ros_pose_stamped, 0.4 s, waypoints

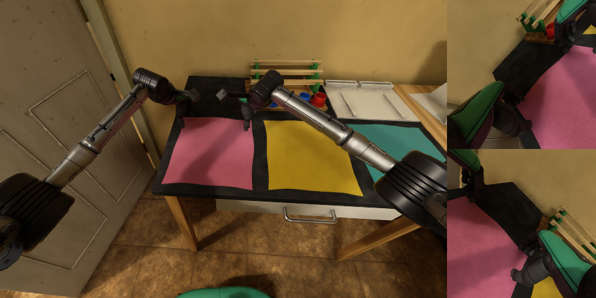R 640 -104 829, 0 0 -100, 100 7 0, 45, tips 15 17 125, 21 77 126, 4 77 126, -12 78 122, -28 79 109. L 661 93 830, 0 0 -100, -94 35 0, 45, tips 15 -17 124, 21 -77 125, 4 -76 125, -12 -78 122, -27 -79 109. Base. Head -3 42. Camera 142 -4 1279, 64 -4 -76, -5 -100 1
right_pose: {position: {x: 0.6400, y: -0.1044, z: 0.8293}, orientation: {x: 0.680, y: 0.733, z: -0.001, w: 0.000}}
right_gripper: {position: 0.0447}
right_thumb: {thumb_x: 0.0151, thumb_y: 0.0168, thumb_z: 0.1246}
right_index: {index_x: 0.0212, index_y: 0.0765, index_z: 0.1255}
right_middle: {middle_x: 0.0040, middle_y: 0.0765, middle_z: 0.1256}
right_ring: {ring_x: -0.0122, ring_y: 0.0778, ring_z: 0.1219}
right_little: {little_x: -0.0277, little_y: 0.0790, little_z: 0.1090}
left_pose: {position: {x: 0.6614, y: 0.0933, z: 0.8299}, orientation: {x: 0.571, y: -0.821, z: -0.002, w: 0.000}}
left_gripper: {position: 0.0446}
left_thumb: {thumb_x: 0.0152, thumb_y: -0.0169, thumb_z: 0.1245}
left_index: {index_x: 0.0210, index_y: -0.0766, index_z: 0.1254}
left_middle: {middle_x: 0.0041, middle_y: -0.0764, middle_z: 0.1253}
left_ring: {ring_x: -0.0124, ring_y: -0.0776, ring_z: 0.1216}
left_little: {little_x: -0.0274, little_y: -0.0790, little_z: 0.1090}
base: {forward: 0.0000, left: 0.0000, turn_left: 0.000}
head: {pan: -0.052, tilt: 0.733}

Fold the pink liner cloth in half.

right_pose: {position: {x: 0.6391, y: -0.1043, z: 0.8144}, orientation: {x: 0.680, y: 0.733, z: -0.001, w: 0.000}}
right_gripper: {position: 0.0450}
right_thumb: {thumb_x: 0.0150, thumb_y: 0.0169, thumb_z: 0.1246}
right_middle: {middle_x: 0.0039, middle_y: 0.0772, middle_z: 0.1256}
right_ring: {ring_x: -0.0122, ring_y: 0.0776, ring_z: 0.1219}
left_pose: {position: {x: 0.6613, y: 0.0899, z: 0.8158}, orientation: {x: 0.571, y: -0.821, z: -0.002, w: 0.000}}
left_gripper: {position: 0.0448}
left_thumb: {thumb_x: 0.0152, thumb_y: -0.0171, thumb_z: 0.1245}
left_index: {index_x: 0.0209, index_y: -0.0768, index_z: 0.1251}
left_middle: {middle_x: 0.0040, middle_y: -0.0770, middle_z: 0.1254}
left_ring: {ring_x: -0.0124, ring_y: -0.0774, ring_z: 0.1216}
left_little: {little_x: -0.0272, little_y: -0.0796, little_z: 0.1087}
